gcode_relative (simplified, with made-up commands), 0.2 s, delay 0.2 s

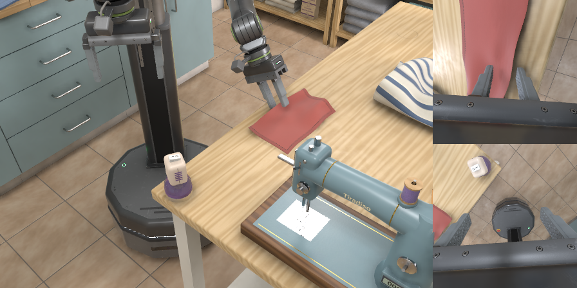R 598 50 278, 0 0 -100, 0 -100 0, 110. L 391 383 29, 36 36 -86, -60 -62 -51, 36. Camera 1345 202 752, -74 1 -67, 5 100 -4

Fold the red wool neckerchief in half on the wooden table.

T1 G91 G1 X-0.2 Y0.5 Z0.1
T2 G91 G1 X-21.9 Y29.9 Z6.9 A-3.4 B3.5 C-0.1 S44.9
